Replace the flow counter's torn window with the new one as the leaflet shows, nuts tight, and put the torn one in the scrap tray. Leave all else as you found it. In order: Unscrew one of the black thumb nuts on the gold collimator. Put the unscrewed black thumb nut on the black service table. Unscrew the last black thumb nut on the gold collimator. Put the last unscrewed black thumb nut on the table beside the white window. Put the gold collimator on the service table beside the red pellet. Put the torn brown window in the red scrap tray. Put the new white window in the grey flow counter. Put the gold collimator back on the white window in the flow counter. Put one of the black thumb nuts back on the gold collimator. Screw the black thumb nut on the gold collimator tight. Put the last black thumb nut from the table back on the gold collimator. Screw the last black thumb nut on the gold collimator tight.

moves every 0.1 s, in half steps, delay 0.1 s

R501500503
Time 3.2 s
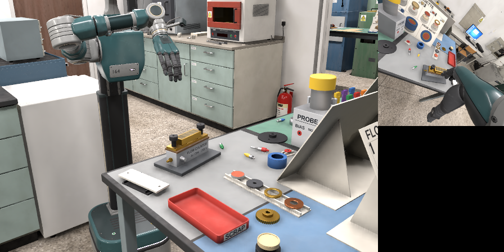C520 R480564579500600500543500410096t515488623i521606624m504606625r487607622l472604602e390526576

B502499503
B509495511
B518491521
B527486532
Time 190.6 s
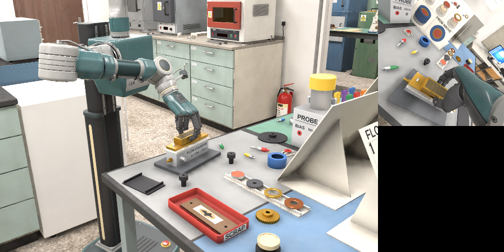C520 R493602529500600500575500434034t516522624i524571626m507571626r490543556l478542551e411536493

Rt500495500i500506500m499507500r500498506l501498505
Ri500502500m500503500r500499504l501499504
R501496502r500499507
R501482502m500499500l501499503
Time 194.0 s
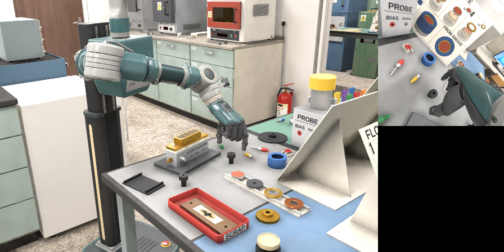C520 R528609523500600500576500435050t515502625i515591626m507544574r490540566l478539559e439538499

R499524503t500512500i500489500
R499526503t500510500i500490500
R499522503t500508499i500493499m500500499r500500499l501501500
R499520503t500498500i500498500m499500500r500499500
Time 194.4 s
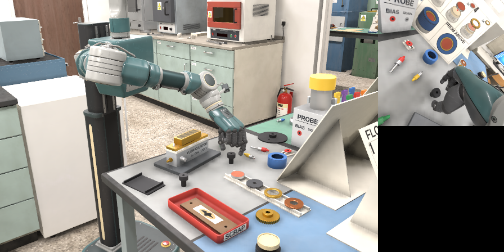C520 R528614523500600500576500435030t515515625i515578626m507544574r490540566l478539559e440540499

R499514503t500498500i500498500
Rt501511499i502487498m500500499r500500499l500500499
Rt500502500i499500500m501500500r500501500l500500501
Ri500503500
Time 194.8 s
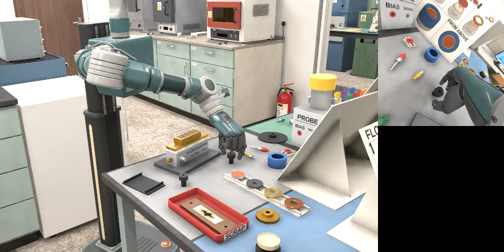C520 R528617523500600500576500435024t515518624i516572625m506543574r490540566l479539559e441542499

Rm500500501r500500501
Rt500504500i500496500
Rt500505500i500496500
Rt500506500i500496500
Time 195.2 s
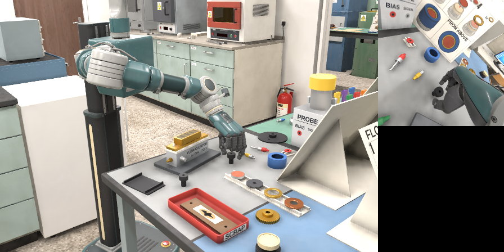C520 R528617523500600500576500435024t515519624i515574625m506543574r490540566l479539560e441542499

Rt500505500i500496500
hold
Rt500504500i500496500
Rt500504500i500496500
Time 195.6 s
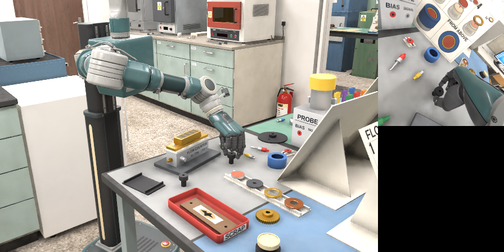C520 R528617523500600500576500435014t515526624i515568625m506543574r490540566l479539560e441542499

Rt500504500i500496500
Rt500502499i500497499
Rt500507498i501492498m500500498r500500498l500500498
R499490503t501513496i502488496m500500497r500500497
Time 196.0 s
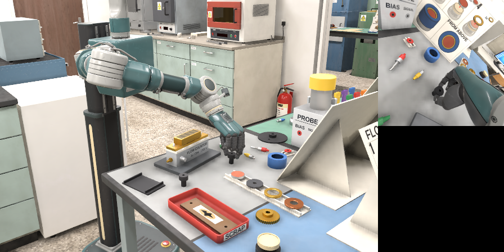C520 R528617523500600500576500435012t515528625i515566626m506543574r490540566l479539560e441542499

R496474505t501514496i502487496m500500497l501500497
R485454514t501514496m500500497r500500497
R467442527m500500497r500500497l501500497
R450438540m500500497r500500497
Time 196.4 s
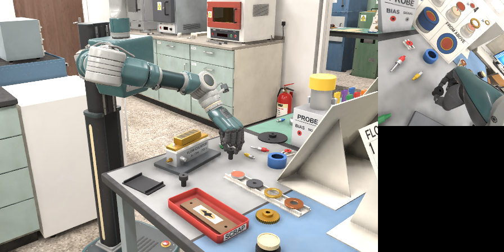C520 R527612524500600500576500435010t515529624i516565625m506544571r490540563l479539557e439539498

R433440548i501487496m500500497r500500497l500500498
R429444553m500500497r500500497l500500498e465464496
R433446555e472464501
R445458548m500500497r500501497l500501498e479472501
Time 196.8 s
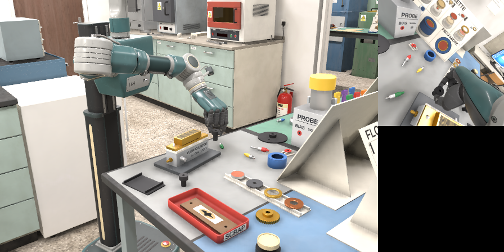C520 R514599534501600499576499435010t515529624i515565625m507544567r491540560l479539554e432532497

R457476536e486484499
R470494523
R486508511501500502500m500501498r499501499l500501499
R498510504
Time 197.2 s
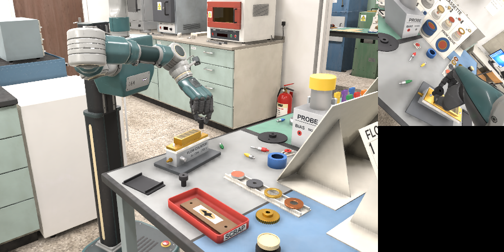C520 R504593541501600499576499435010t515529624i515565625m507544564r491541557l479540552e429528498

hold
R500500504r500502499l500501499
hold
hold
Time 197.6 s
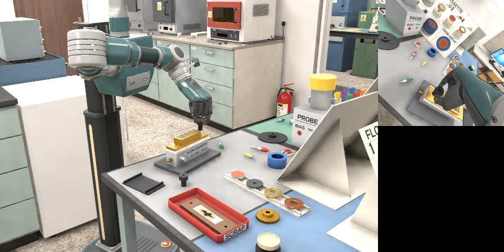C520 R504595541500600500576500436011t515529624i515565625m507545563r490542556l478542551e429529498

R499500503
R499502503
R499506503
R499508503
R499508503
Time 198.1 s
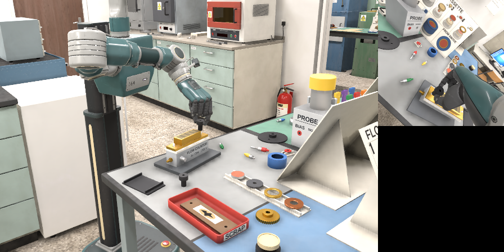C520 R504595541500600500576500436011t515529624i515565625m507545563r490543556l478542551e430529497

R499506506
R499504506
hold
R499502503
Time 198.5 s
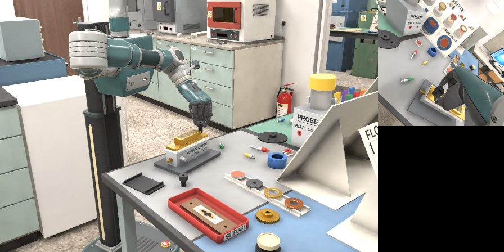C520 R504597542500600500576500435011t515529624i515565625m507545563r490543556l478542551e430530497

R499504503
hold
R499502503
R499504503
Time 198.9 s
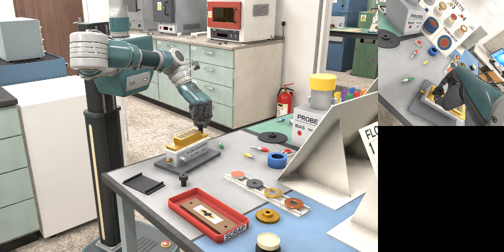C520 R504598542500600500576500436011t516529624i515565625m507545563r490543556l478542551e430530497

hold
R499498503
hold
R499500503
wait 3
Rt501505499i501495499m500500501r500500501l500500501
Rt500496500i500504500m500500502r500499502
Rt498495500i501505500m500500503l500499502
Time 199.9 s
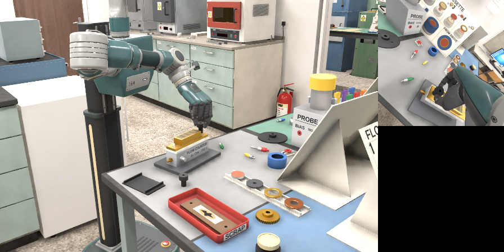C520 R504597542500600500576500436011t516528624i515565625m507545563r490543556l478542551e430530497

Rt493497500i506503500r500499502l501499502
Rt488502500i512498500m500500502r500500502
Rt485506500i514494500m500500502r500500502l501500502
Rt489508500i510492500
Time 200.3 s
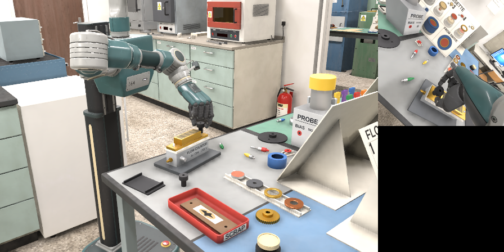C520 R504598542500600500576500436016t509525624i522568625m507545566r490542559l478541553e430530497

Rt497509499i503492499m500500502r500500501
Rt505510499i497491498r500500501
Rt508510499i494490497
Rt509506500i495493498l500500501
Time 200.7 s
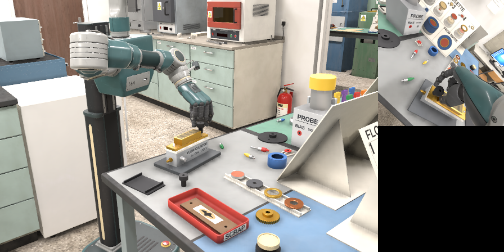C520 R504598542500600500576500436002t500534624i530559624m507544568r490542560l479541554e430530497

Rt509506500r500500501
Rt510506499i495494498m500500501
Rt510506499i494494498
Rt511506498i493494497
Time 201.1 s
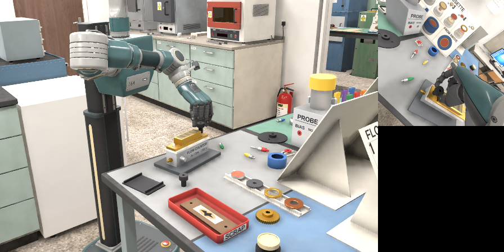C520 R504598542500600500577500436004t503533624i528560625m507545568r490542561l478541555e430530497

Rt511507498i493493497
Rt511508497i494492497
Rt510510497i495492497
Rt509510497i497491497
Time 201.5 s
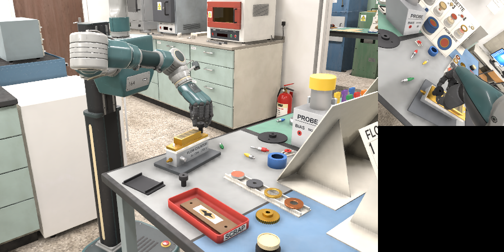C520 R504598542500600500576500436010t510529624i520564625m507545569r490542561l478541555e430530497

Rt503500500i497501500
Rt502497500i499504500
Rt501496500i500504500
Rt497497500i504503500
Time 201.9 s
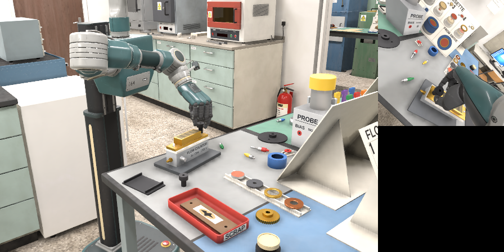C520 R504598542500600500576500436013t515527624i515566625m507545569r490542561l478541555e430530497

Rt490500500i509499500
Rt485505500i513495500
Rt486508500i512493500
Rt493508499i506493499
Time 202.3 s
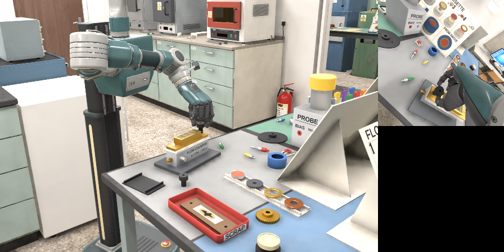C520 R504598542500600500576500436015t506526625i524567625m507545569r490542561l478541555e430530497

Rt502509499i499491498
Rt508510499i495490498
Rt510507500i495492498
hold
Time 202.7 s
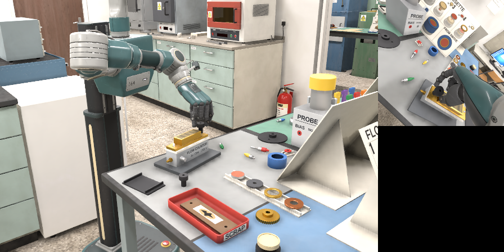C520 R504598542500600500576500436002t501534624i529559624m507545569r490542561l478541555e430530497

Rt509506499i495494497
Rt510506498i495494497
Rt511506498i494494497
Rt511507498i493493497
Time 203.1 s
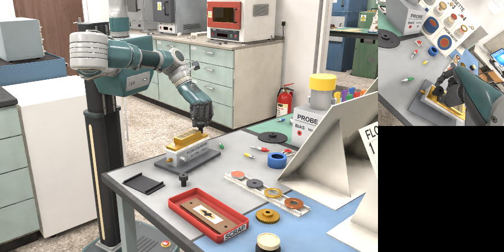C520 R504598542500600500576500436005t503533624i527561625m507545569r490542561l478541555e430530497

Rt511508498i493493497
Rt511509497i494492497
Rt509510497i496491497
Rt505500500i497500500
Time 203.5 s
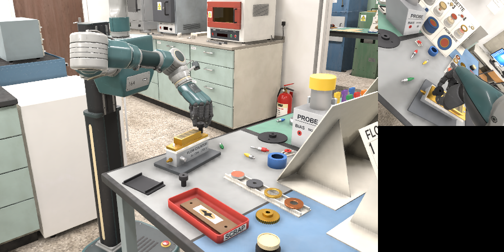C520 R504598542500600500576500436011t511529624i518564625m507545569r490542561l478541555e430530497

Rt502498500i498502500
Rt501496500i499504500
Rt499497500i502503500
Rt493499500i507501500
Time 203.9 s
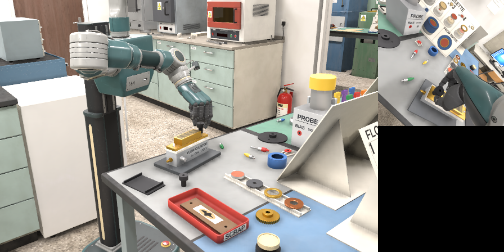C520 R504598542500600500576500436014t515526624i515567625m507545569r490542561l478541555e430530497

R499500503t487503500i513497500
Rt486507500i514493500
Rt491508499i509492499
Rt499509499i502492499
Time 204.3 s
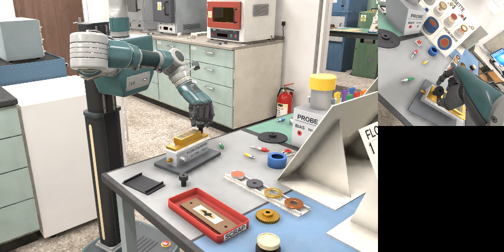C520 R504598542500600500576500436013t503527625i528566625m507545569r490542561l478541555e430530497

Rt505510499i495491498
Rt508510499i494490498
Rt509506500i495493498
hold
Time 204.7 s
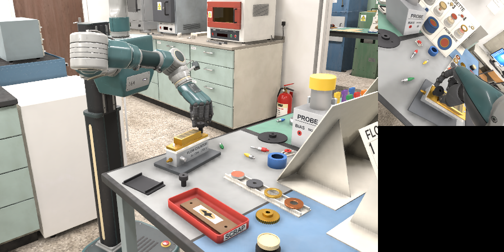C520 R504598542500600500576500436002t501534624i529559625m507545569r490542561l478541555e430530497

Rt509506499i495494497
Rt510506498i494494497
Rt511506498i493494497
Rt512507498i493493497
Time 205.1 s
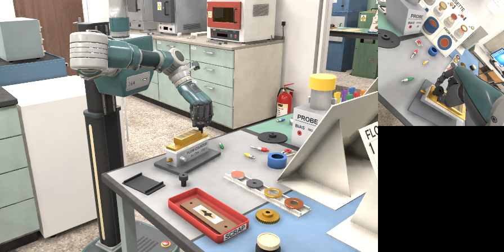C520 R504598542500600500576500436005t503532624i526561625m507545569r490542561l478541555e430530497

Rt512508498i494492497
Ri495491497
Rt508511497
Rt503499500i498501500
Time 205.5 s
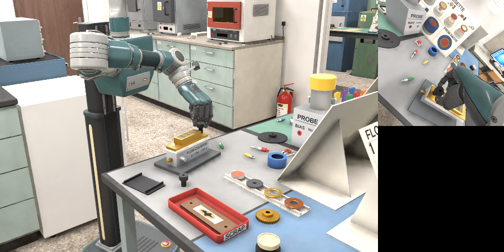C520 R504598542500600500576500436011t513528625i517565625m507545569r490542561l478541555e430530497

Rt501496499i499504500
Ri500504500
Rt496498500i505502500
Rt489501500i511499500
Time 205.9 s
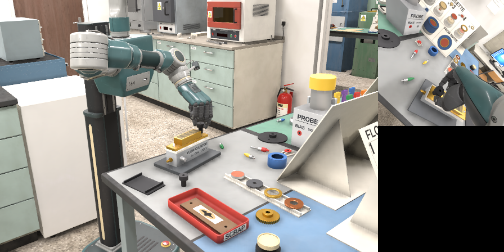C520 R504598542500600500576500436016t515526624i515568625m507545569r490542561l478541555e430530497

Rt485505500i514494500
Rt487507500i512493500
Rt495508500i504492499
Rt503510499i497491498
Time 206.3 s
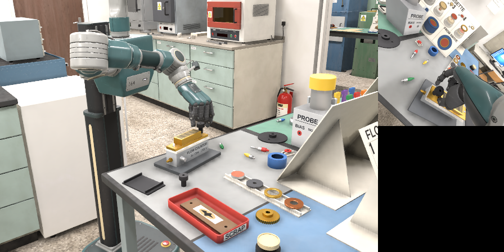C520 R504598542500600500576500436011t500528624i530564625m507545569r490542561l478541555e430530497

Rt508511499i494490497
Rt509507499
Ri496493498
Rt509506499i495494498
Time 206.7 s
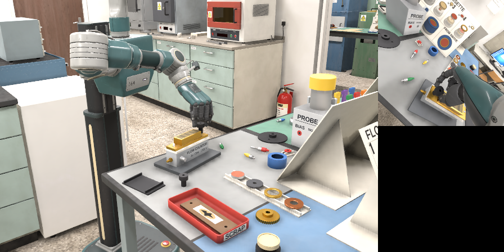C520 R504598542500600500576500436003t502534624i529559624m507545569r490542561l478541555e430530497

Rt510506499i494494498
Rt511506498i494494497
Rt512507498i494494497
Rt512508498i494493497
